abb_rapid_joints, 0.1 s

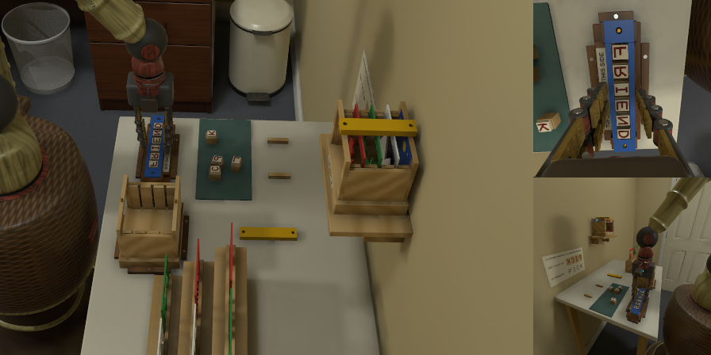R joints -25 -17 39 124 0 34 107, 325 138 856, 1 0 -100, -99 -14 -1, 38. Torso joints 115. Camera 628 -911 1979, -3 66 -75, 99 12 6
MoveAbsJ [-25.1,-17.3,38.8,124.2,-0.2,33.9,107.5], vmax, fine, tool0;
g_MoveTo 38.3;
Set_torso [114.6];

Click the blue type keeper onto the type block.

MoveAbsJ [-25.1,-17.3,38.8,124.1,-0.2,33.9,107.5], vmax, fine, tool0;
g_MoveTo 47.8;
